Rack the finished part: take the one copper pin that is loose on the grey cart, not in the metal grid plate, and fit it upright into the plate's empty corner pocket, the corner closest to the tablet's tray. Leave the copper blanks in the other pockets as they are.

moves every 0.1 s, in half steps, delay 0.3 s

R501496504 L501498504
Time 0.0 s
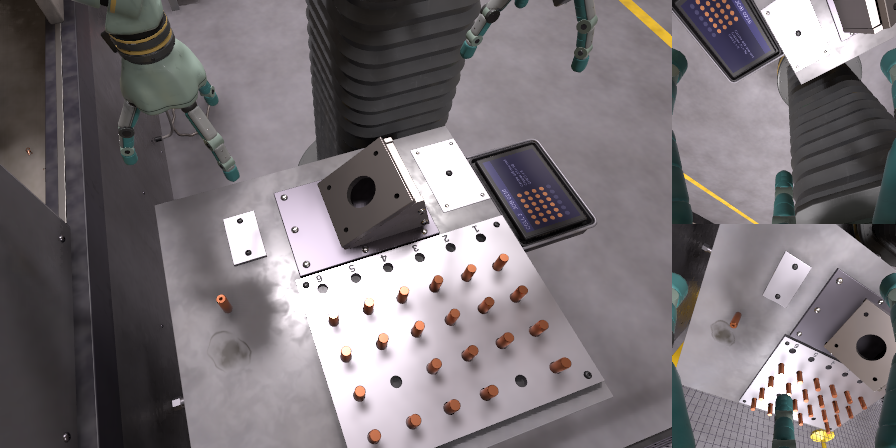C560 R449612347500600500595500533142t500418647i571541647m429541647e415537407 L562596379500600500405500467142t500582647i571459647m429459647e619546419

hold
R497496505
R489496507498504500500
R478494510498506500500
R468494512498508500500
R459494517500510500500
R452496521500512500500
R444498525500514500500
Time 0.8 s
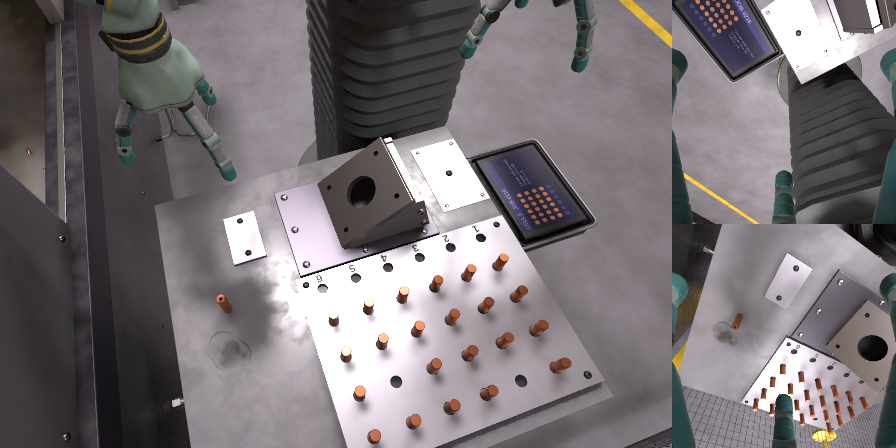C560 R448612347500600500595500532142t500418647i571541647m429541647e414537408 L562596379500600500405500467142t500582647i571459647m429459647e619546419

R440502530500516498500
R438506532500518498500e458534538
R439514536500518498500e454544539
R442520538501518496500e456548538
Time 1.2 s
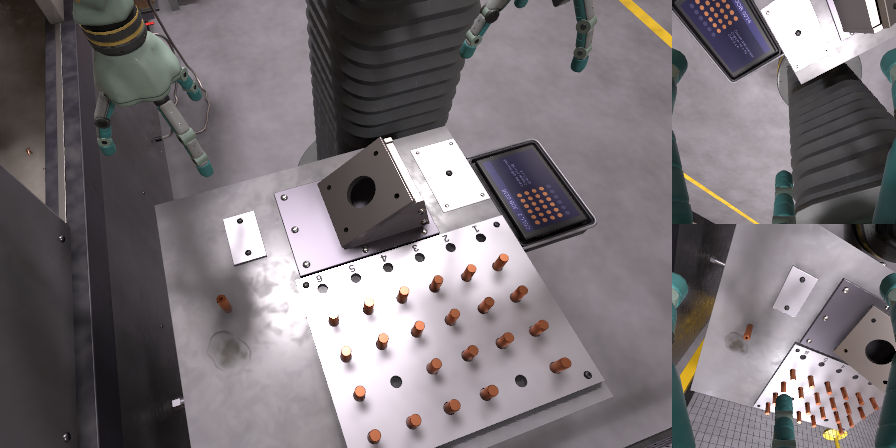C560 R440612349500600499597500525142t500418647i571541647m429541647e410539413 L562596379500600500405500467142t500582647i571459647m429459647e619546419

R446528541503518495500e458554536
R455534541504516493500e460560531
R465542540506516492500e463568526
R478548535506512492500e468576519
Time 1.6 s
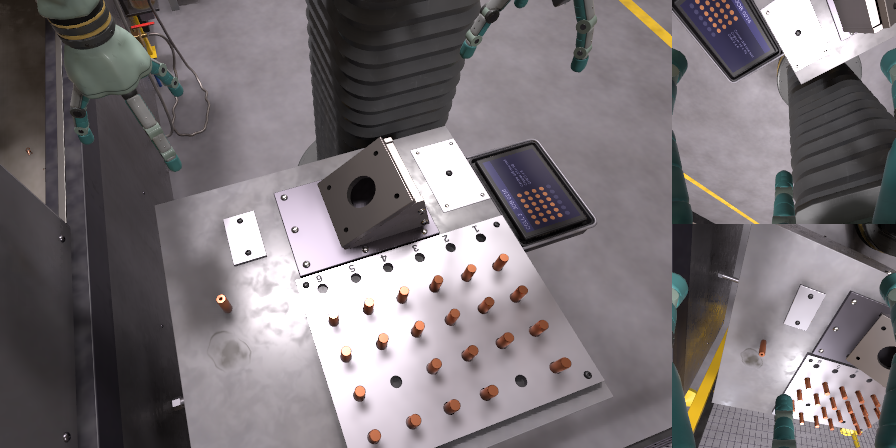C560 R430614354502600499599498516142t500418647i571541647m429541647e402545420 L562596379500600500405500467142t500582647i571459647m429459647e619546419

R491554531508510492500e472582513
R505558528508506490500e478588504
R518558522508504490500e486588493
R533556514506500490500e492592484
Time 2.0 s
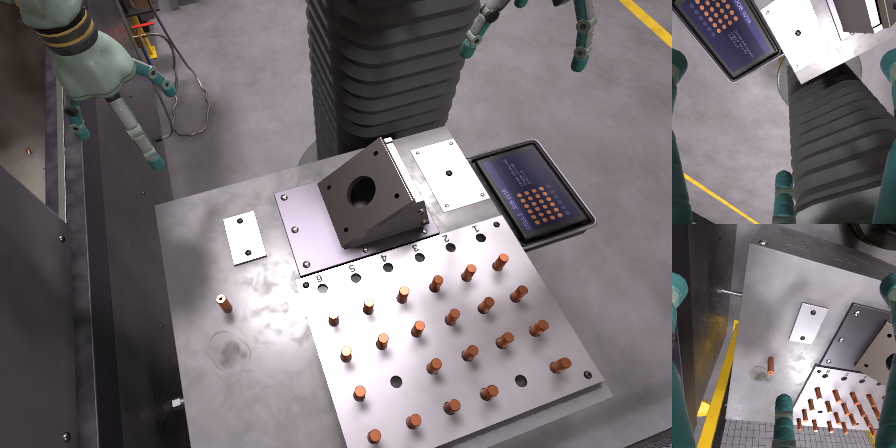C560 R423621360507600501600493506142t500418647i571541647m429541647e395555426 L562596379500600500405500467142t500582647i571459647m429459647e619546419

R545552507506498492500e499592471
R558548500505494495500
R568540493505490495500
R575532487503488497500e523576445
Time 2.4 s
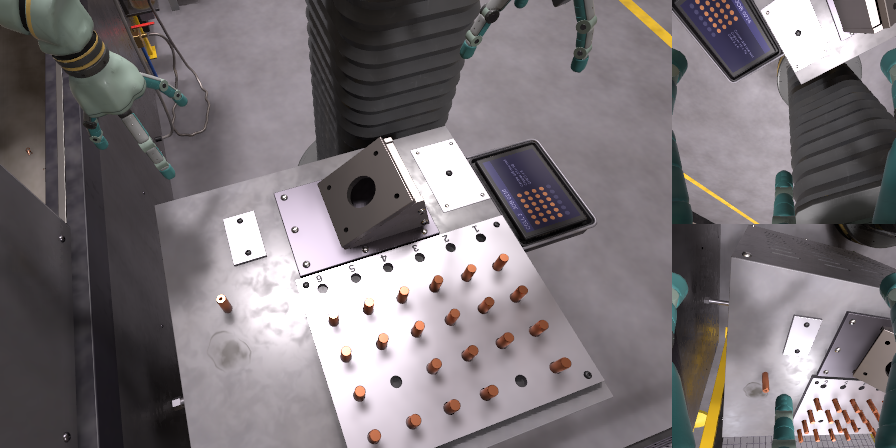C560 R424629363512599504599488503142t500418647i571541647m429541647e392568427 L562596379500600500405500467142t500582647i571459647m429459647e619546419

R580522482502486500500e530566439
R581512477499484502500e535548435
R582504475497484503500e540538432
R580496475495484505500e544528431
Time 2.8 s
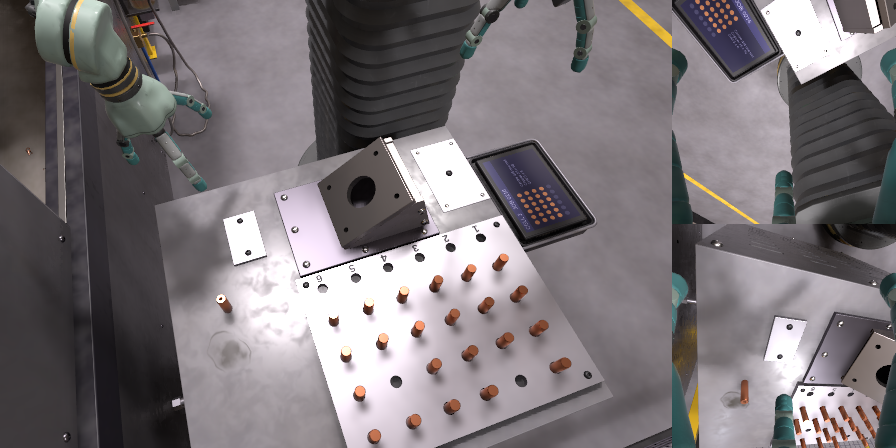C560 R435638362516598509598483507142t500418647i571541647m429541647e394581421 L562596379500600500405500467142t500582647i571459647m429459647e619546419

R578488476496484507500e543520435
R572482475494484508500e547510434
R568478476492484508500e546502439
R561476478492486510500e542494446
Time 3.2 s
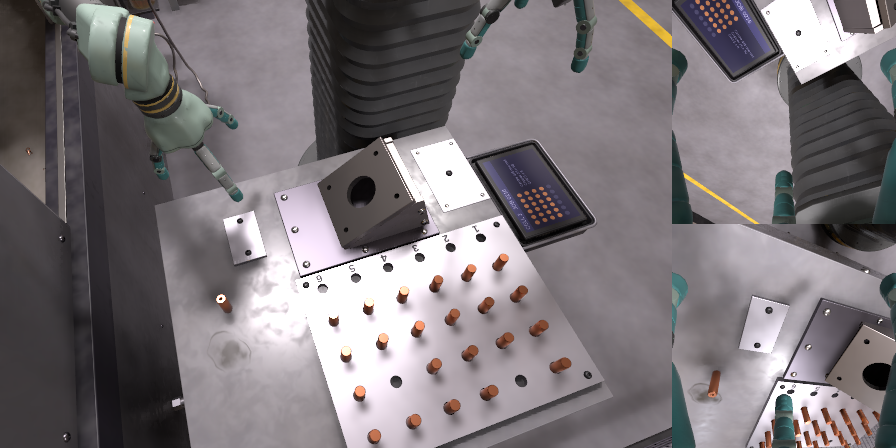C560 R448640358514599509598485515142t500418647i571541647m429541647e399588411 L562596379500600500405500467142t500582647i571459647m429459647e619546419

R555474482492488510500e542488448
R547472482492488510500e538488455
R542472485492490508500e535484460
R534474487492492508500
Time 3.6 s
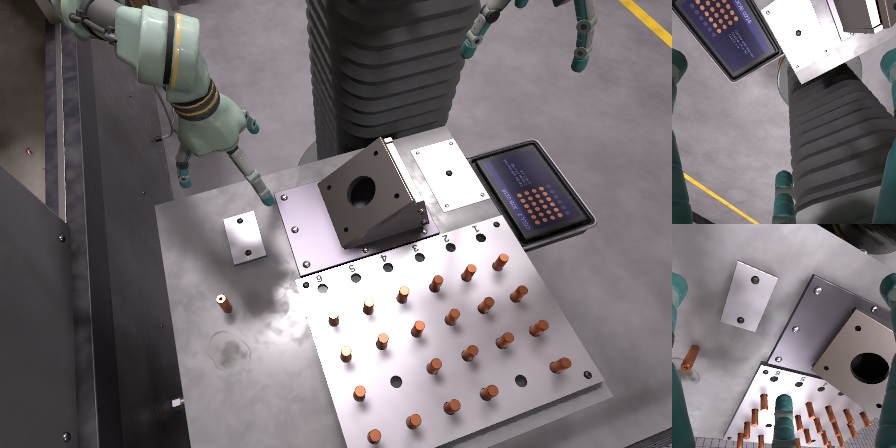C560 R459637354508599507596490524142t500418647i571541647m429541647e406589401 L562596379500600500405500467142t500582647i571459647m429459647e619546419

R529478491494494508500
R521482495495496505500
R515488496497496503500
R508492500
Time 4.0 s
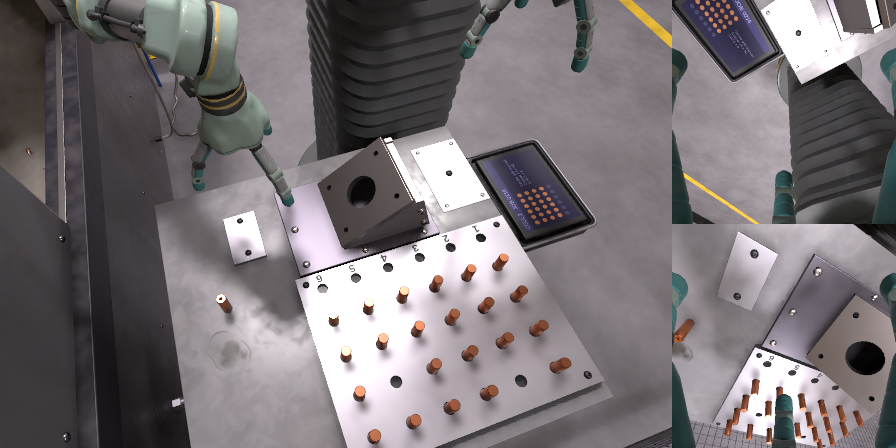C560 R466633351503600503595496530142t500418647i571541647m429541647e412586395 L562596379500600500405500467142t500582647i571459647m429459647e619546419

hold
R501496504498500500500
hold
hold
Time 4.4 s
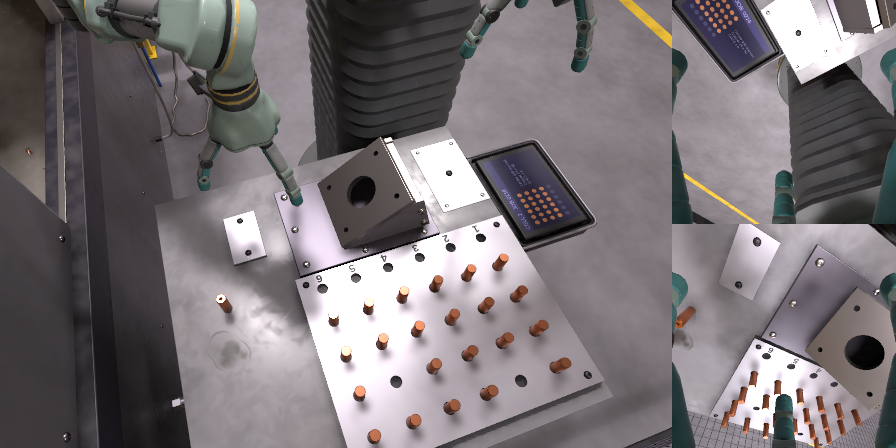C560 R468632349500600501595499533142t500418647i571541647m429541647e414585392 L562596379500600500405500467142t500582647i571459647m429459647e619546419

hold
hold
hold
R501494504
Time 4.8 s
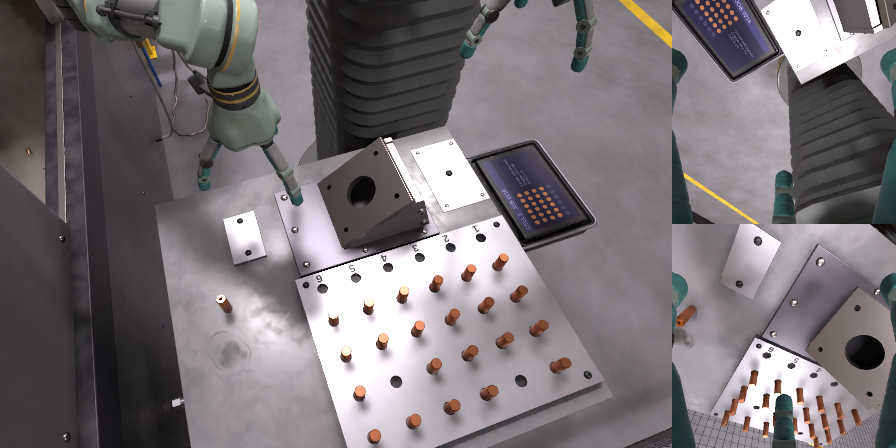C560 R468631349500600500595500533142t500418647i571541647m429541647e414585393 L562596379500600500405500467142t500582647i571459647m429459647e619546419

R503494505
hold
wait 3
R500496502t500503501i496498502m504498502
R498498499t500513504i483490505m517490505
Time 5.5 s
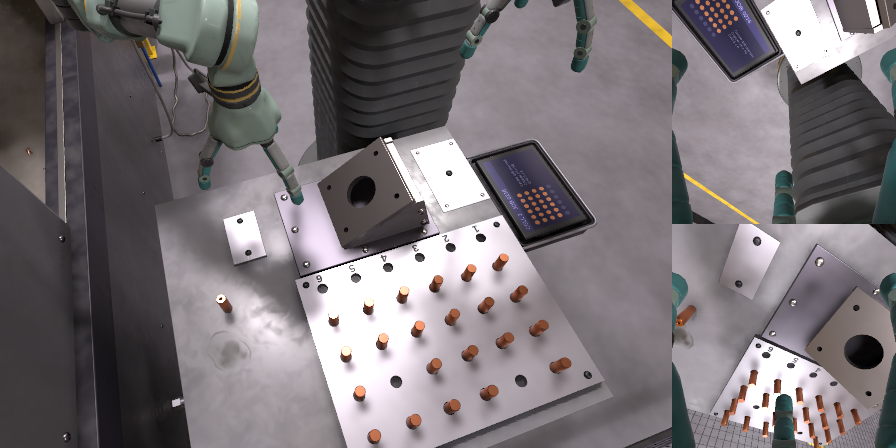C560 R468631350500600500595500533142t500418647i571541647m429541647e414585393 L562596379500600500405500467142t500582647i571459647m429459647e619546419

R497500495t500505500i496498500m504498500
R496502491
R494504485t500498498i504502497m496502497
R493506481t500501499i500500498m500500498
R490508478t500504499i498499499m502499499
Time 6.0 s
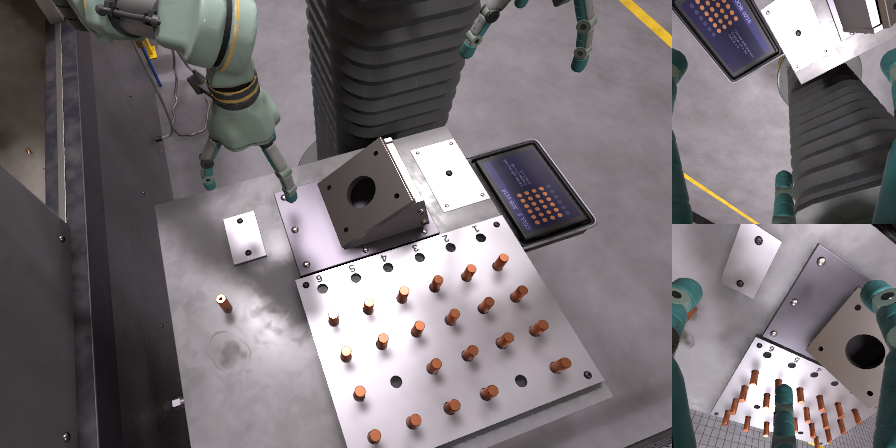C560 R468631349500600500595500533128t500426648i562536649m438536649e414585393 L562596379500600500405500467142t500582647i571459647m429459647e619546419

R489512474t500505499i497498499m503498499
R488512470t500505500i497498500m504498500
R488514468i496498500m504498500
R487514466t500502500i496498500m504498500
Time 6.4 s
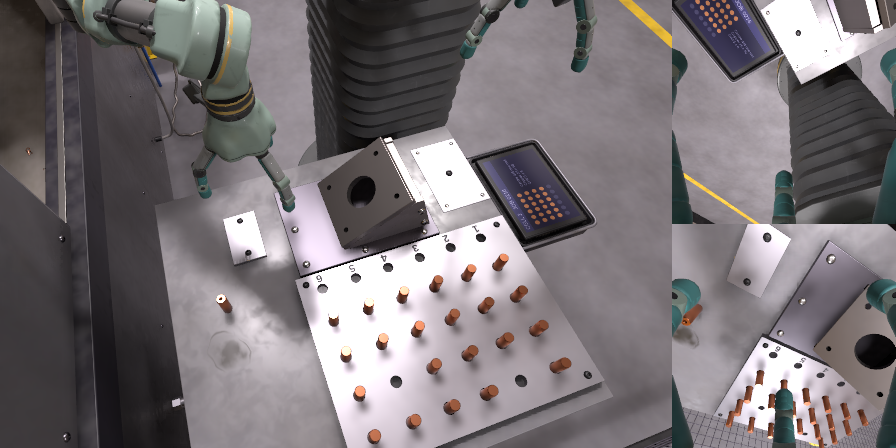C560 R467633345500600500595500533129t500427647i563536647m437536647e414586392 L562596379500600500405500467142t500582647i571459647m429459647e619546419

R485516465t500502500i496498500m504498500
R486518460t500502500i496498500m504497500
R485518458t500507500i496497500m504497500
R485518458t500503500i496497500m504497500
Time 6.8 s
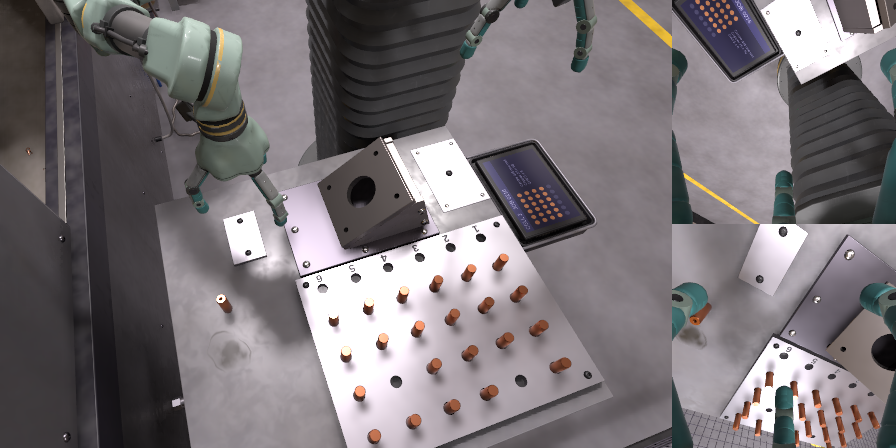C560 R464636340500600500595500533119t500432647i558534647m442534647e416586391 L562596379500600500405500467142t500582647i571459647m429459647e619546419

R483518457t500506500i496497500m504498500
R483520457t500502500i496498500m505498500
R483522457t500506500i495498500m505498500
R483522457t500504500i495498500m504497500
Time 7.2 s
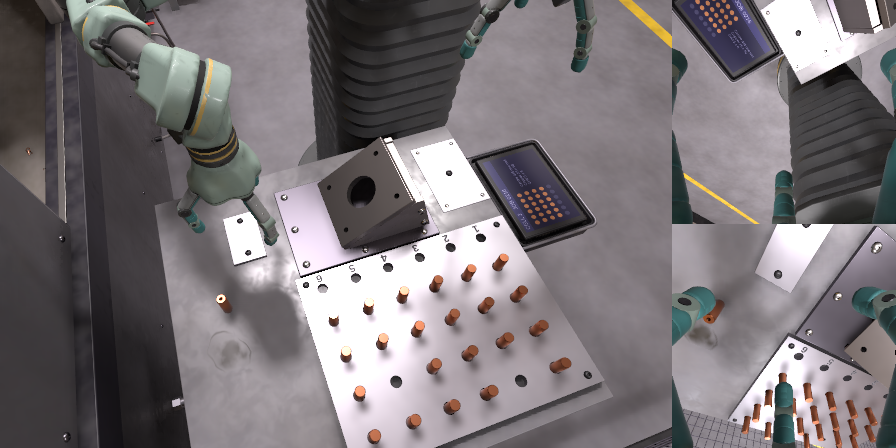C560 R462639333500600500595500533108t500437647i554531647m447531647e418587389 L562596379500600500405500467142t500582647i571459647m429459647e619546419

R483522459t500506500i496497500m504497500
R483522459t500502500i496497500m504497500
R484522461t500506500i496497500m505498500
R484522463t500507500i495498500m505498500
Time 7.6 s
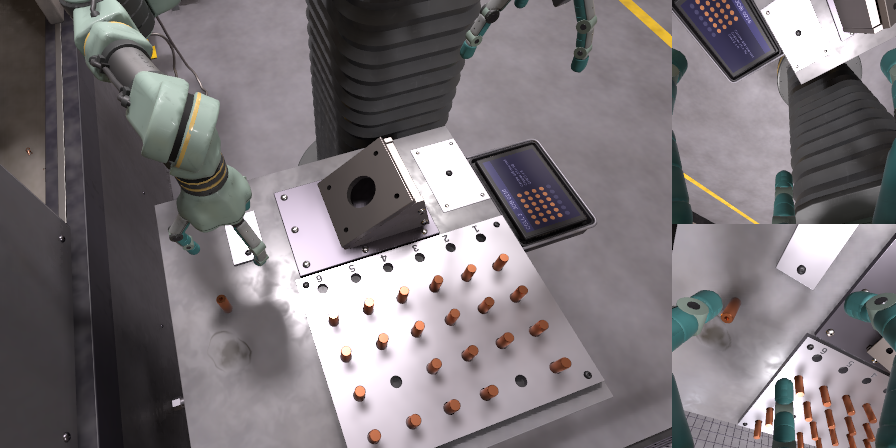C560 R459643325500600500595500533097t500442647i548528647m452528647e422589386 L562596379500600500405500467142t500582647i571459647m429459647e619546419

R485520465i495498500m505498500
R487520466t500503500i496498500m504497500
R488520468t500504500i496497500m504497500
R489518472t500505500i496497500m504497500
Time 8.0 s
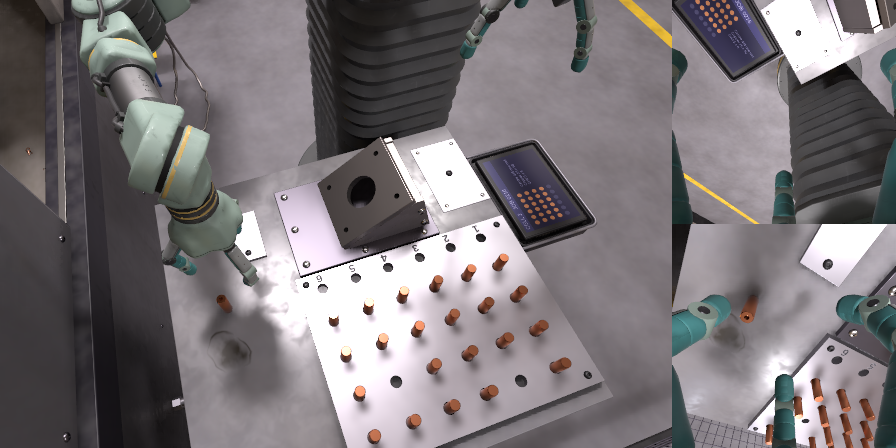C560 R456647318500600500595499533085t500449647i544525647m457525647e426590383 L562596379500600500405500467142t500582647i571459647m429459647e619546419

R489516474t500505500i496497500m504498500
R491514480t500505500i496498500m504498500
R494514483t500505500i496498500m504498500
R495514489t500505500i496498500m504497500
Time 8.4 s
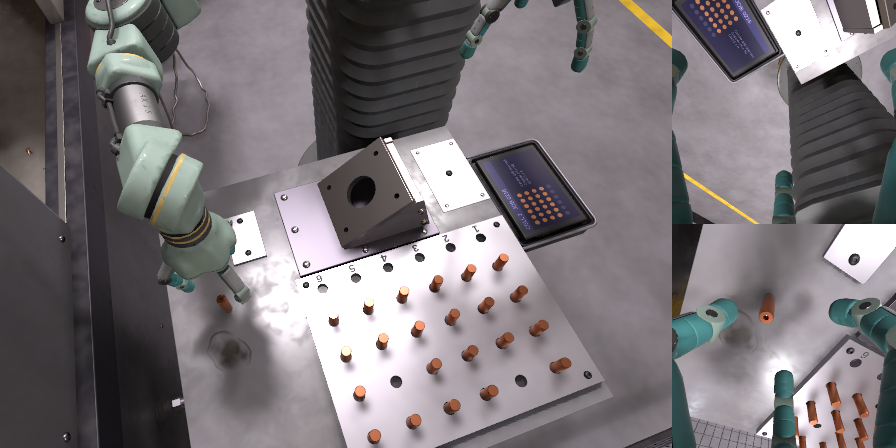C560 R454651313500600500595500532074t500454647i539522647m461522647e430591381 L562596379500600500405500467142t500582647i571459647m429459647e619546419

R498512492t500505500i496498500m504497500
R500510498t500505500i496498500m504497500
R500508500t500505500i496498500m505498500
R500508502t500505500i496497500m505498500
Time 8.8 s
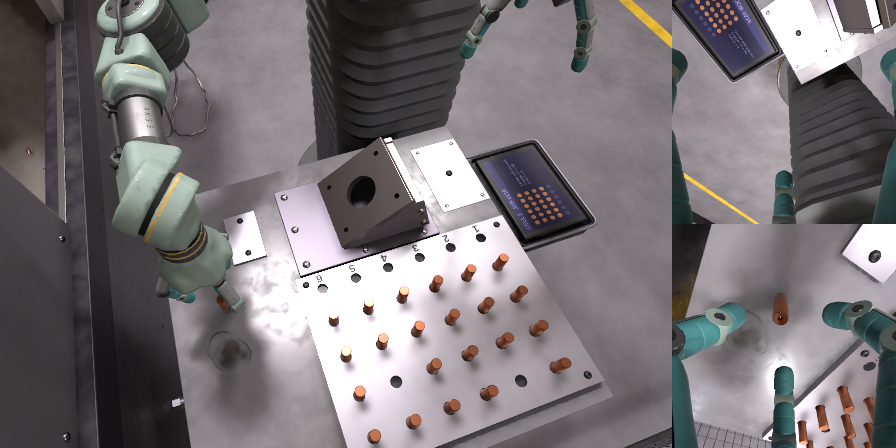C560 R452653310500600500595500533065t500460647i535520647m465520647e434592379 L562596379500600500405500467142t500582647i571459647m429459647e619546419

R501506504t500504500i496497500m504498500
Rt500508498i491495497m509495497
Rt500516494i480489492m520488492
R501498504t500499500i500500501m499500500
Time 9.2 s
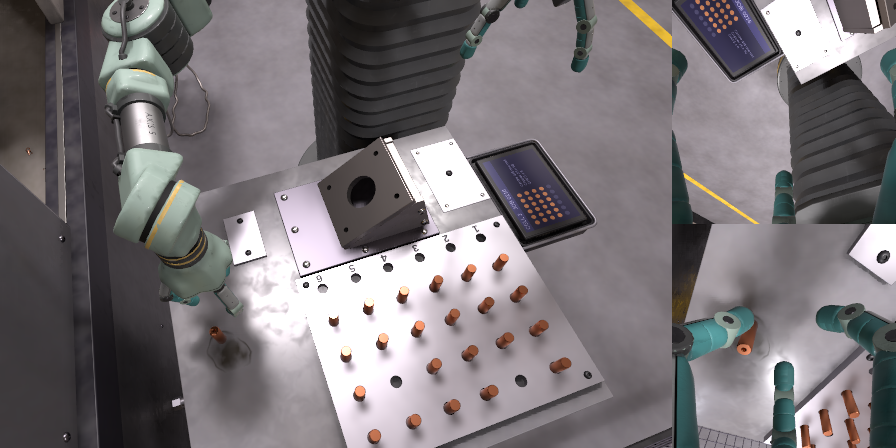C560 R452656309500600500595500533052t500467647i530517647m471517647e435593378 L562596379500600500405500467142t500582647i571459647m429459647e619546419

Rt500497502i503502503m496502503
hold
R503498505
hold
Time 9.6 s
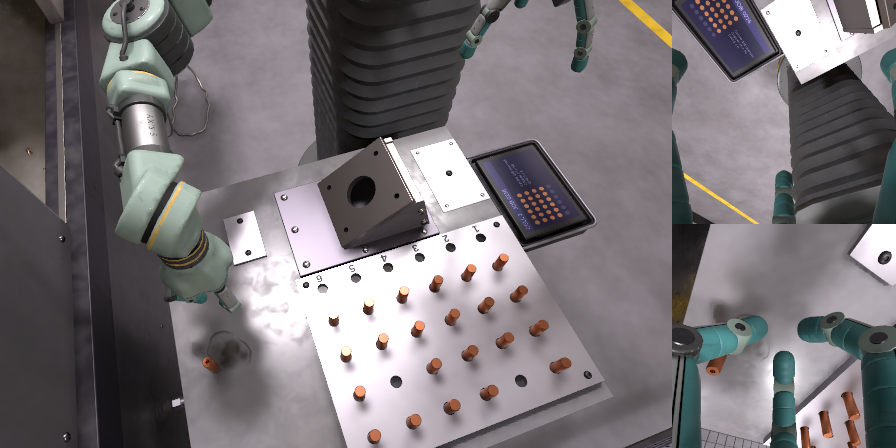C560 R452656309500600500595500533025t500477643i518510643m484509642e435594378 L562596379500600500405500467142t500582647i571459647m429459647e619546419

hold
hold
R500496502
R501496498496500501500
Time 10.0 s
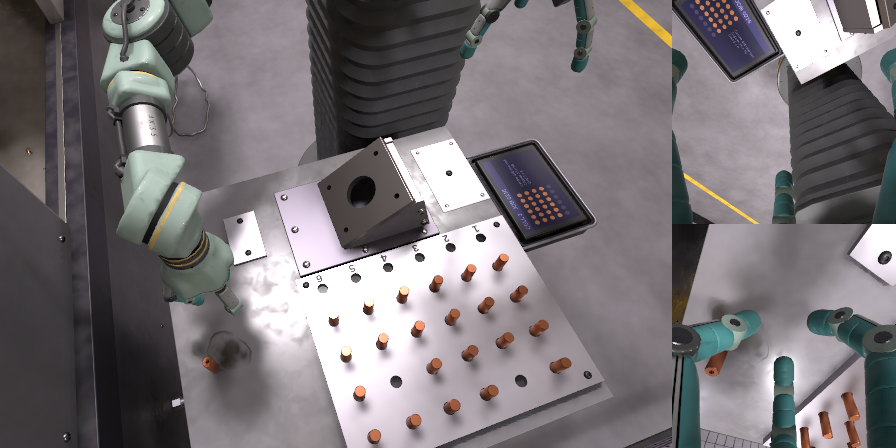C560 R452657309500600500595500533041t500471647i525514647m475514647e435594378 L562596379500600500405500467142t500582647i571459647m429459647e619546419

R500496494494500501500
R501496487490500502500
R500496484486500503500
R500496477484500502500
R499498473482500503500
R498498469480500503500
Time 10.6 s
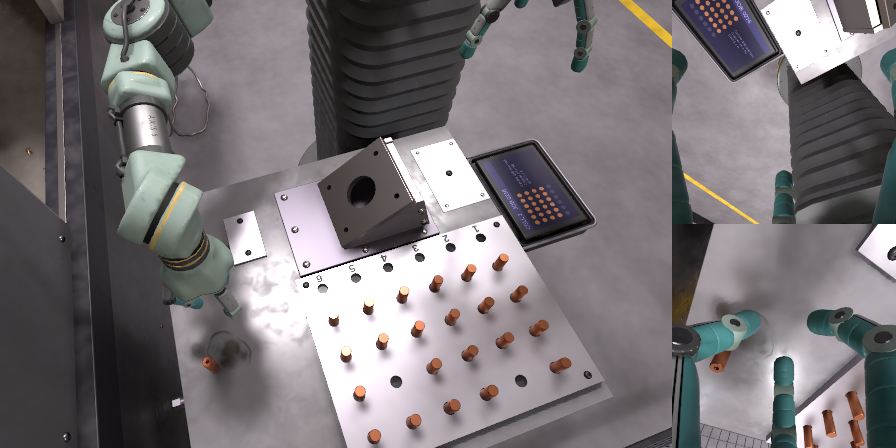C560 R452657307499600497595502532041t500471647i525514647m475514647e435594378 L562596379500600500405500467142t500582647i571459647m429459647e619546419

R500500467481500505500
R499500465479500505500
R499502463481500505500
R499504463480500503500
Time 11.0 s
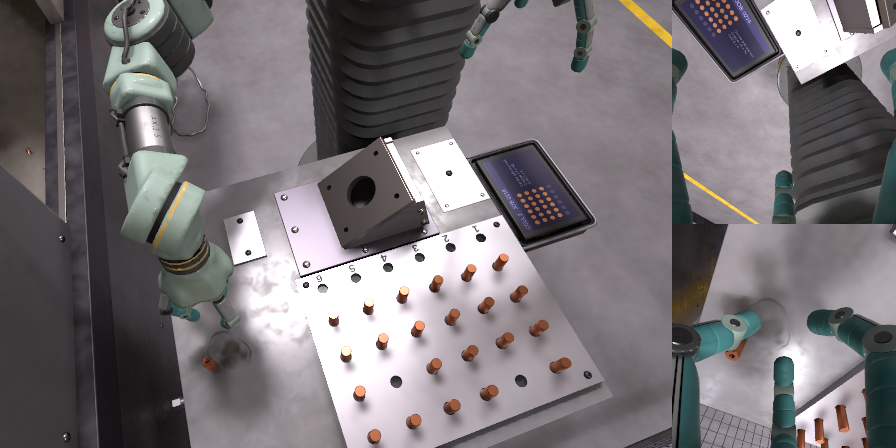C560 R452657302498599487594506532041t500471647i525514647m475514647e435595379 L562596379500600500405500467142t500582647i571459647m429459647e619546419

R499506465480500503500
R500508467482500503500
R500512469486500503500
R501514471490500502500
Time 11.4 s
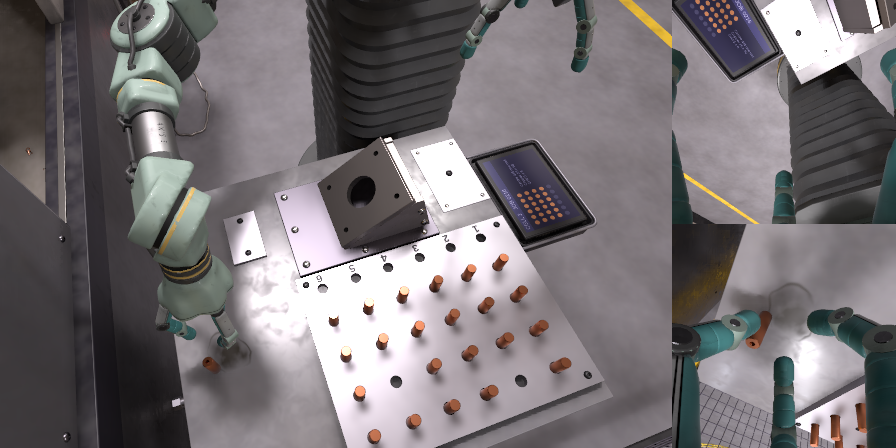C560 R451658295495597477594512531041t500471647i525514647m475514647e437597378 L562596379500600500405500467142t500582647i571459647m429459647e619546419

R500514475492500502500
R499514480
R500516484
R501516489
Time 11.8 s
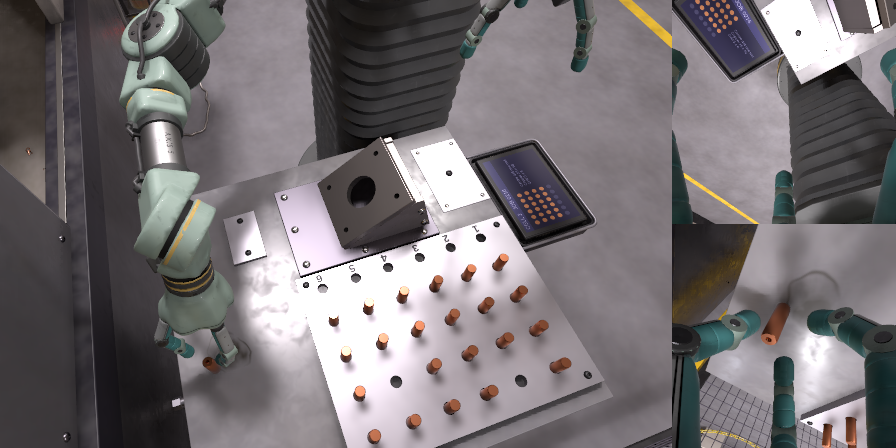C560 R451660289494595470594515530041t500471647i525514647m475514647e440599377 L562596379500600500405500467142t500582647i571459647m429459647e619546419

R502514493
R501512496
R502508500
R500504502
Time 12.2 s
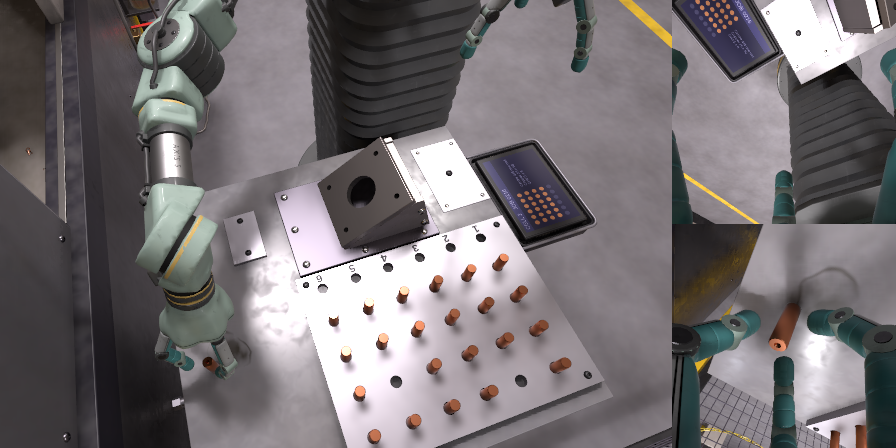C560 R451664286494595468594516530041t500471647i525514647m475514647e445600375 L562596379500600500405500467142t500582647i571459647m429459647e619546419

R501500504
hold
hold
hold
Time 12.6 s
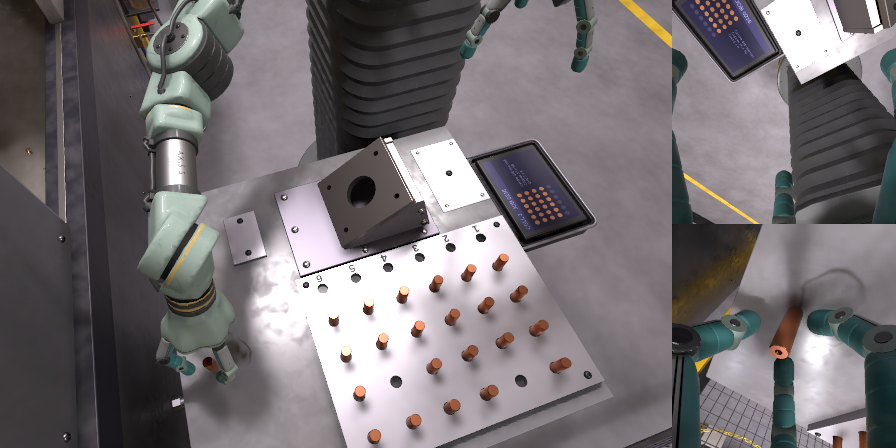C560 R451666285494595468594516530041t500471647i525514647m475514647e448601374 L562596379500600500405500467142t500582647i571459647m429459647e619546419

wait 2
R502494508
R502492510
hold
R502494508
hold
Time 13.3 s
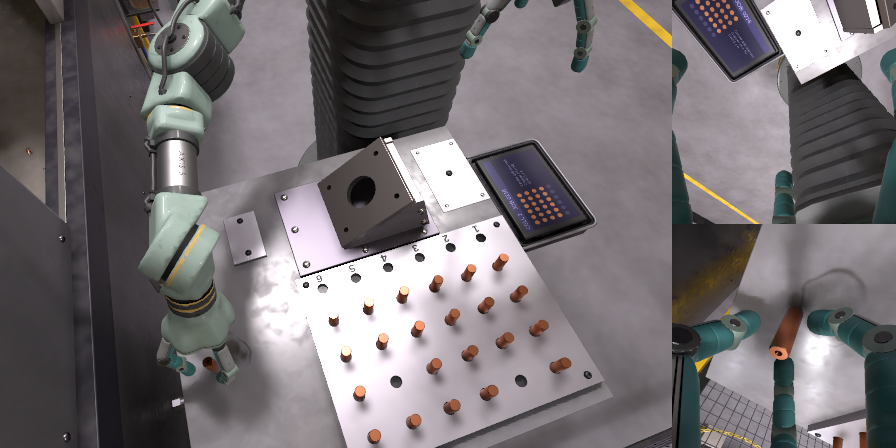C560 R451666285494595468594516530041t500471647i525514647m475514647e448601374 L562596379500600500405500467142t500582647i571459647m429459647e619546419

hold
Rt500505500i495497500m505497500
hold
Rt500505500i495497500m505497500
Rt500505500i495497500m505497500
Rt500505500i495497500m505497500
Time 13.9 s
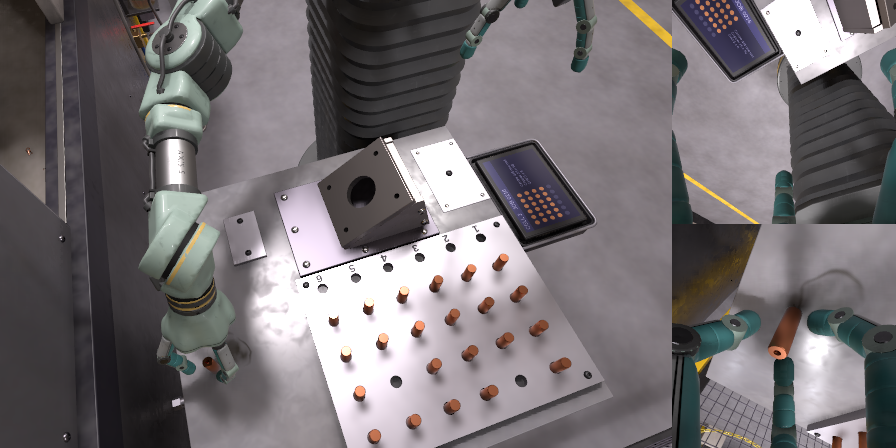C560 R451666285494595468594516530039t500472647i524514647m476514647e447601374 L562596379500600500405500467142t500582647i571459647m429459647e619546419

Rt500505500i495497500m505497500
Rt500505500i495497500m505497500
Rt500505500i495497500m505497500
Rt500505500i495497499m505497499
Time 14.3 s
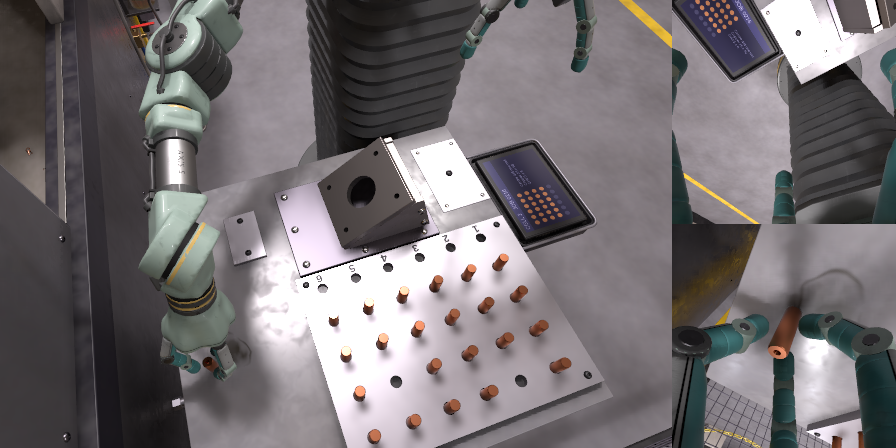C560 R451666285494595468594516530025t500479647i518510647m482510647e447601374 L562596379500600500405500467142t500582647i571459647m429459647e619546419

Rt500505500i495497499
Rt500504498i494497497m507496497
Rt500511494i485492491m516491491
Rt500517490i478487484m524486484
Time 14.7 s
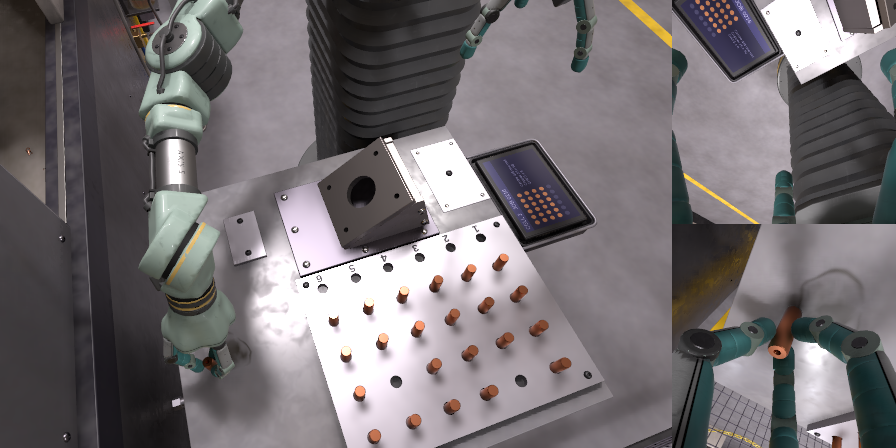C560 R451666285494595468594516530014t500484647i513507647m487507647e447601374 L562596379500600500405500467142t500582647i571459647m429459647e619546419

Rt500518489i476486483m525486482
hold
Rt500517490i477487484
Rm523486483
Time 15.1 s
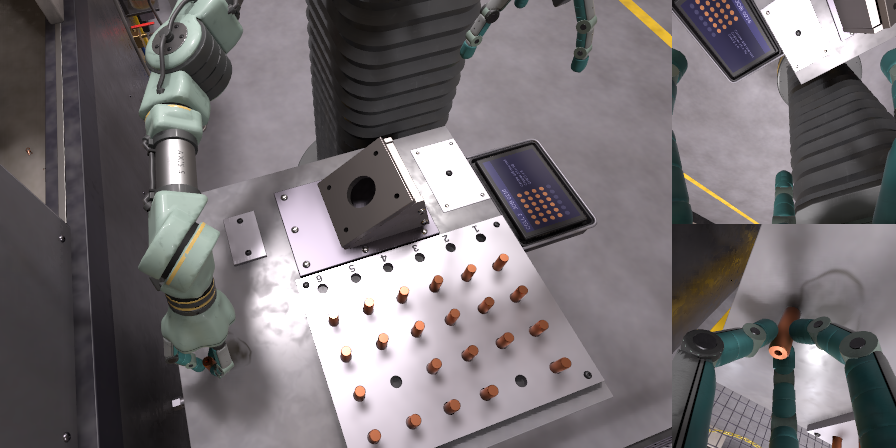C560 R451666285494595468594516530011t500486646i511507646m488507647e447601374 L562596379500600500405500467142t500582647i571459647m429459647e619546419

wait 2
R501492506 L503498503
R501486506 L505498505
R501478506 L510498506
R502472508 L515498509
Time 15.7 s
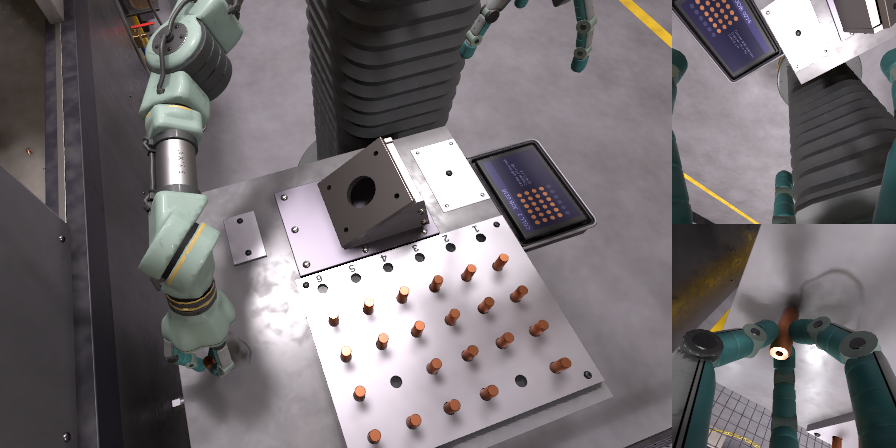C560 R451666285494595468594516530010t500487646i511506646m489507647e447601374 L562596379500600500405500467142t500582647i571459647m429459647e619546419

R500466508 L521498509
R500460508 L525498510
R503456512 L530498513
R510450516 L533498514
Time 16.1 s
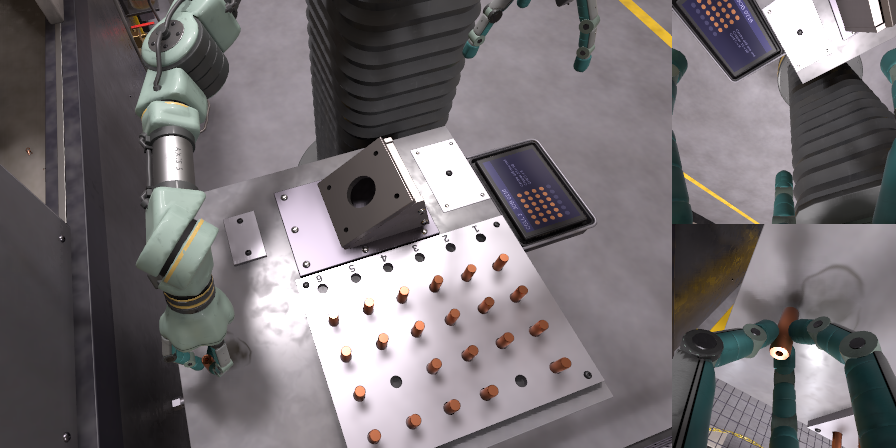C560 R451663285494595468594516530010t500487646i511506646m489507647e446600375 L563596379500600500405500467142t500582647i571459647m429459647e620546420

R521446524 L537498515
R533444531 L539498517
R543448539 L542496518
R553452544 L545496522
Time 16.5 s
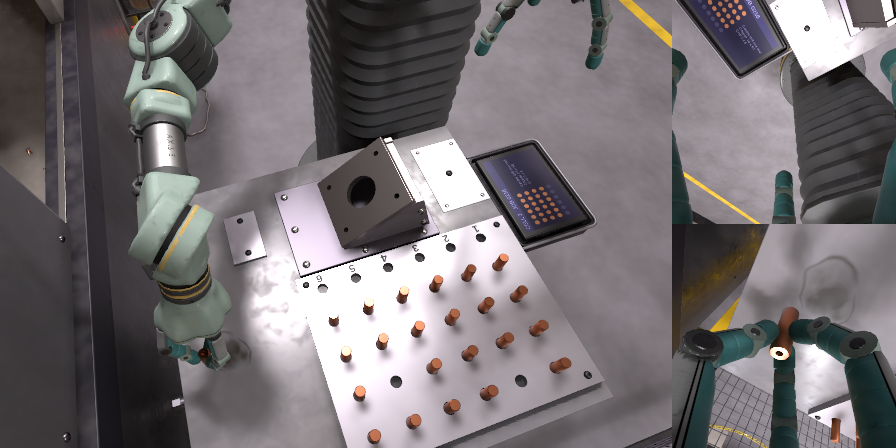C560 R451657286494595468594516530010t500487646i511506646m489507647e443597375 L568596381500600500405500467142t500582647i571459647m429459647e624546422

R558460549 L547496521
R565470552 L547498523
R570478554 L549496521
R578480556 L551496520
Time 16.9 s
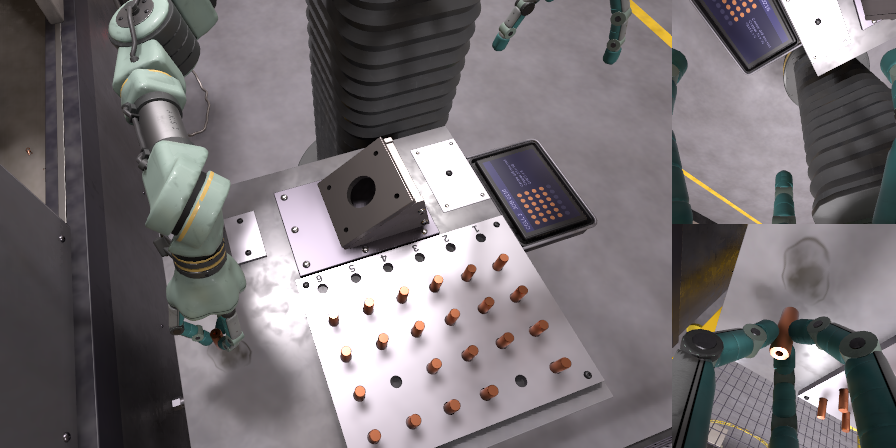C560 R458649292494594468594517530010t500487646i511506646m489507647e437594377 L574596383500600500405500467142t500582647i571459647m429459647e629546425

R583480559i477488484m523485483 L553496520
R588480560 L553498522
R593482559 L553500523
R599486555 L552500524
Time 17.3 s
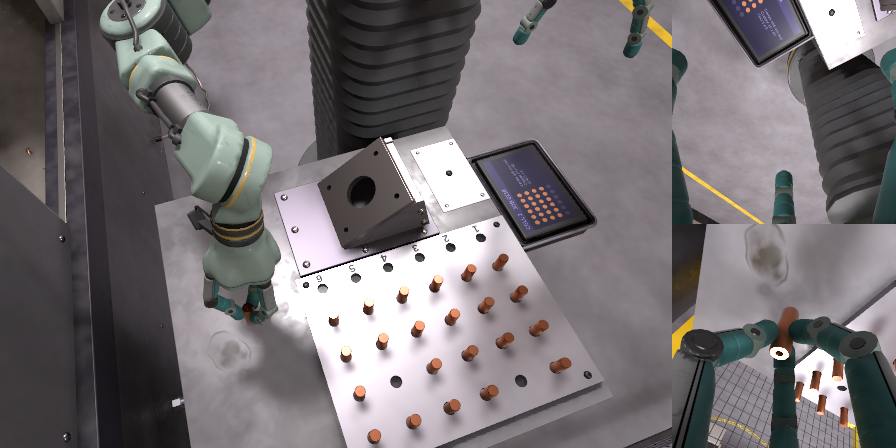C560 R469646300494594468594517530010t500487646i511506646m489507647e435593379 L582596386500600500405500467142t500582647i571459647m429459647e635546430

R602488552e542490479 L551500522
R604488550e551484474 L551498520
R603488548e557480473 L550498518
R603488546e560480474 L548496519
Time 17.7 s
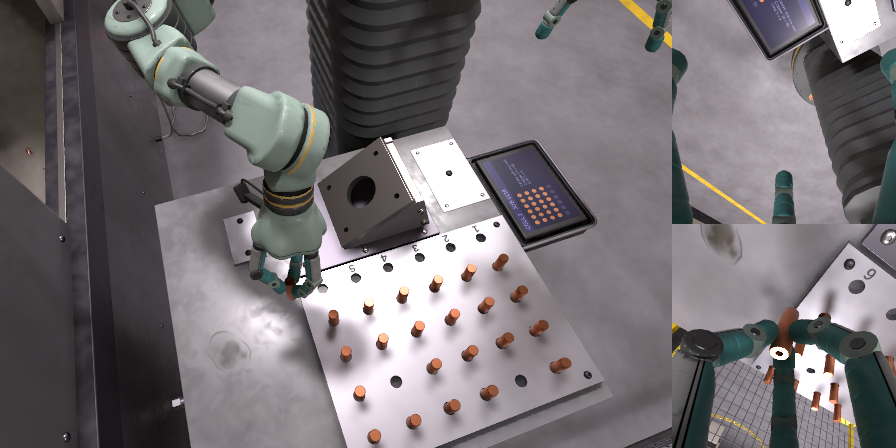C560 R482644308494594468594517530010t500487646i511507646m489507647e437593377 L590596389500600500405500467142t500582647i571459647m429459647e641547436

R602490544e564484475 L546496517
R602490544e568486476 L541496516
R606492541e577482476 L537496515
R607494539e585480476 L535498514
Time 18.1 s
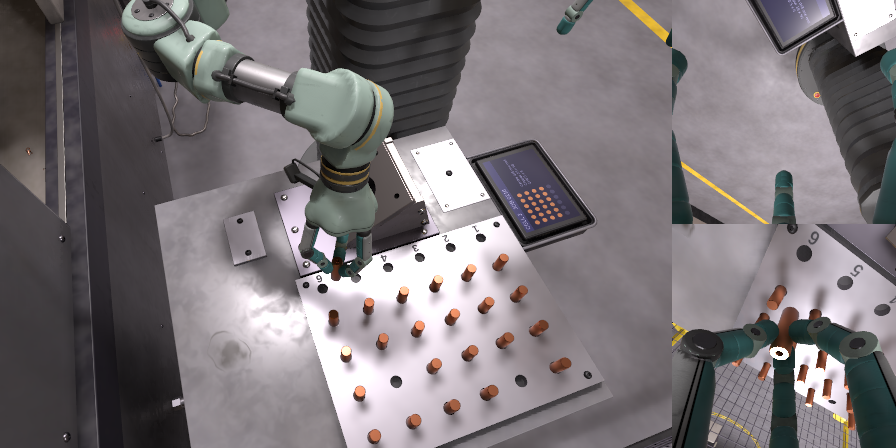C560 R501642316494594468594516530010t500487646i511507646m489507647e444590374 L598596391500600500405500467142t500582647i571459647m429459647e646547441

R603496540 L533498514
R599496541e586484482 L529498515
R596498544e583486487 L524496512
R594500544e586490490 L519496512
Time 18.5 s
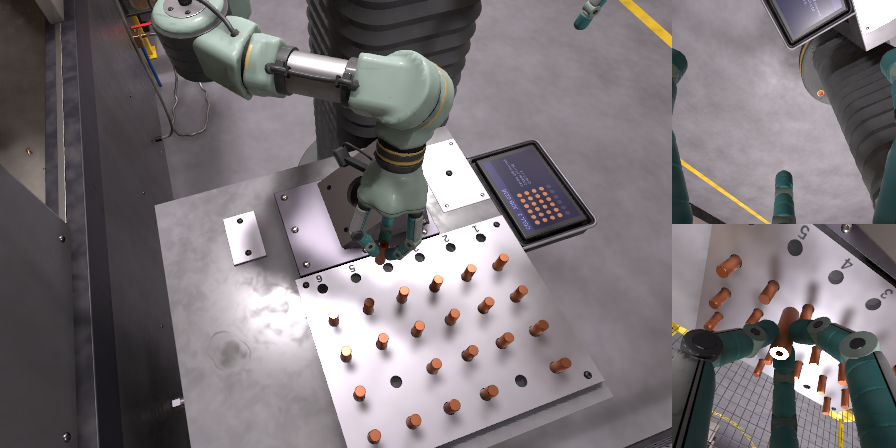C560 R518642322494595468594516530010t500487646i511507646m489507647e455587370 L605596393500600500405500467142t500582647i571459647m429459647e650547446

R591502543e585496493 L513496509e507502504
R590504543e584502497 L508498508
R585508542e584498499
R581506541e581492502
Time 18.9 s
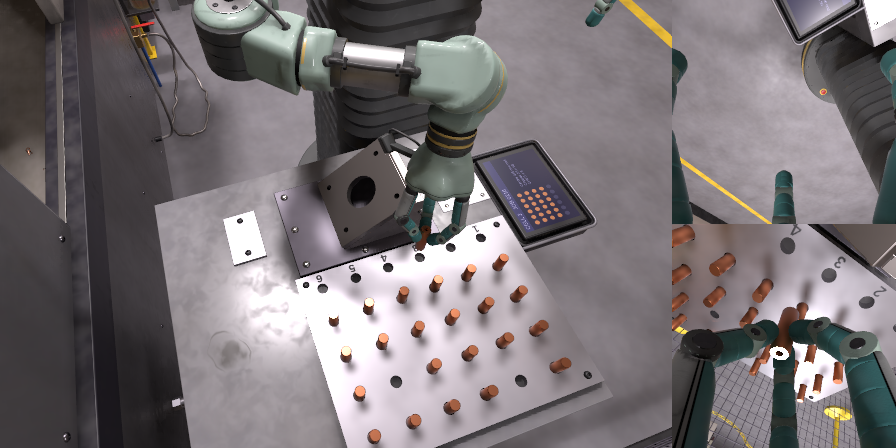C560 R533642328493595468594517530010t500487646i511507646m489507647e468584368 L609595395500600500405500467142t500582647i571459647m429459647e652548449

R574506539e573494504
R570512538e572506506
R563520536e566516508
R560526534e565522510
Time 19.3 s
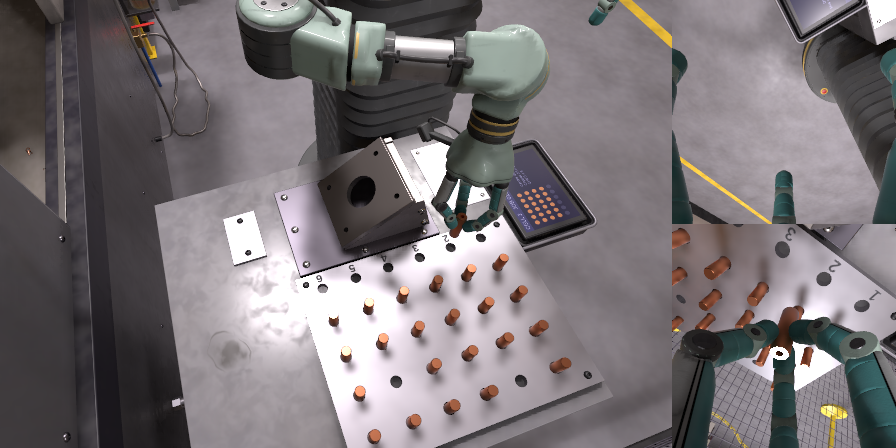C560 R548643335493595468594517530010t500487646i511507646m489507647e481583367 L610596396500600500405500467142t500582647i571459647m429459647e653548450

R549534529e556518510
R537538524e546514509
R523538517
R513536511
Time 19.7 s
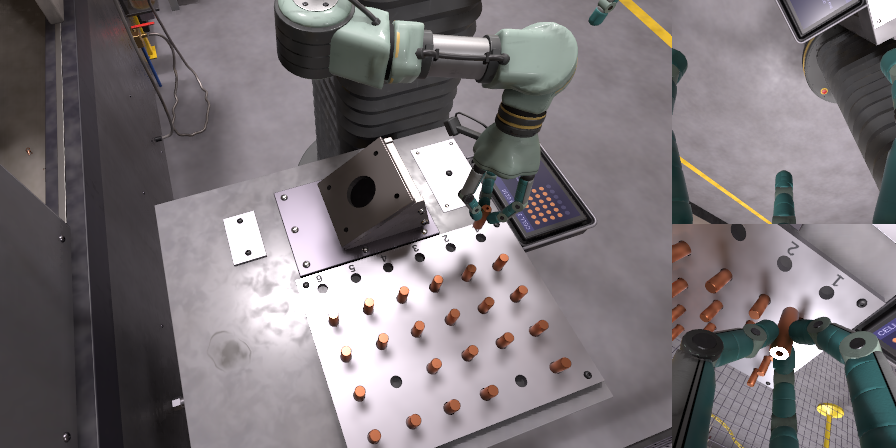C560 R558647340493595468594517530010t500487646i511507646m489507647e491584368 L610596396500600500405500467142t500582647i571459647m429459647e653548450

R506530507
R503524503
R500520502
R498512500
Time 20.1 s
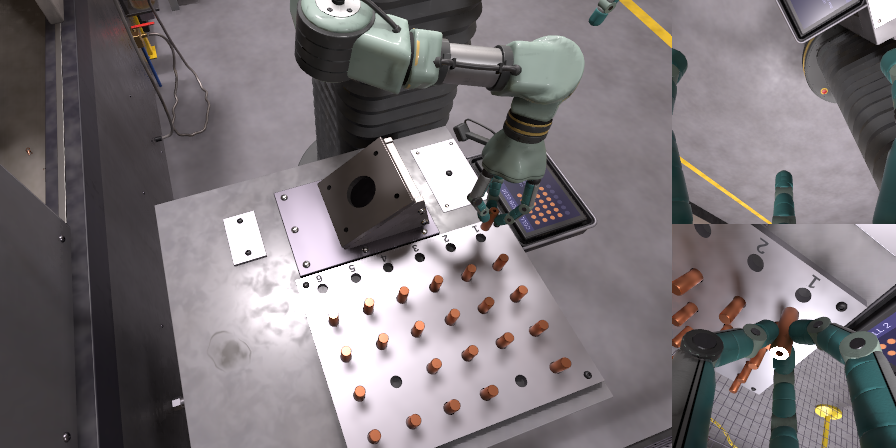C560 R563654342493595468594517530010t500487646i511507646m489507647e497587369 L610596396500600500405500467142t500582647i571459647m429459647e653548450

R498506500
hold
hold
hold
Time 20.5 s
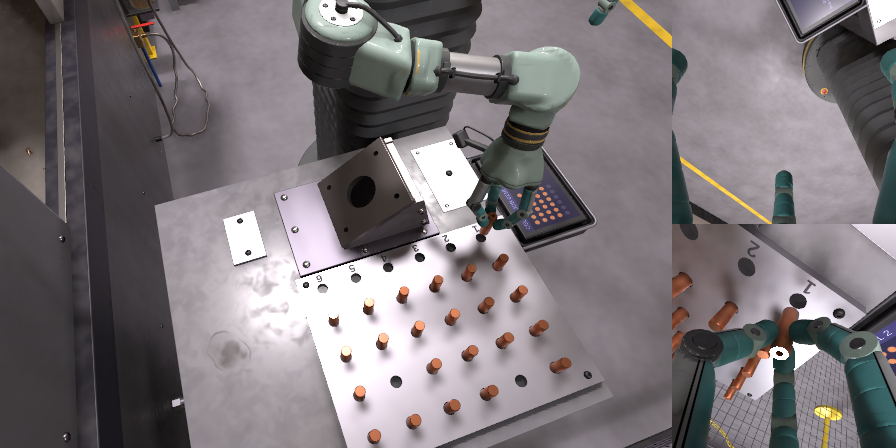C560 R563657342494595468594516530010t500487646i511507646m489507647e498590370 L610596396500600500405500467142t500582647i571459647m429459647e653548450

hold
hold
R496498501 L497496503
R494498500 L495494503
hold
R494498500
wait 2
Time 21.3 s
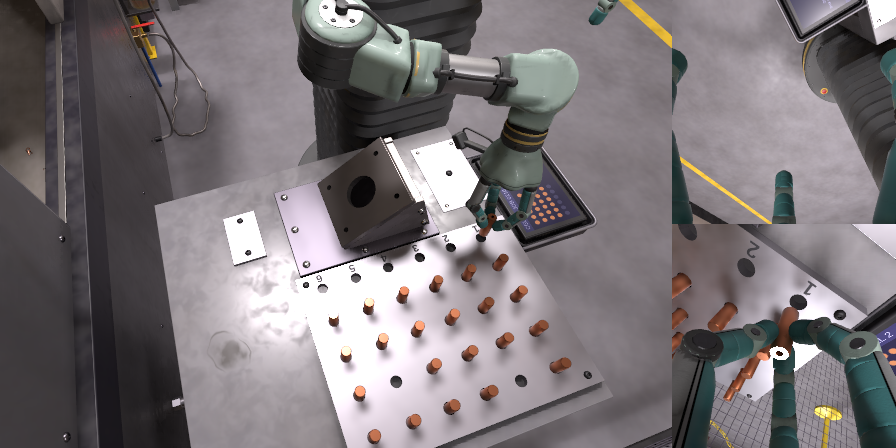C560 R563658342494595468594516530010t500487646i511507646m489507647e498590370 L610595396500600500405500467142t500582647i571459647m429459647e653548450

Rt500516491m523485482
hold
hold
hold
R499500502501500498500
